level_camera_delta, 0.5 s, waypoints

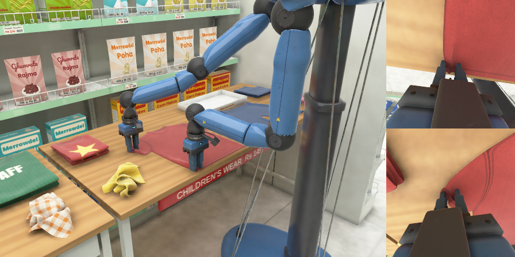R -275 639 1269, 0 100 0, 72 0 70, 23. L 4 639 1103, 0 100 0, 72 0 69, 25. Base. Camera 1454, -1 40 92, 100 1 0

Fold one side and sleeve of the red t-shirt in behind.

R504502504500500500489 L504502504500500501487 B500500500
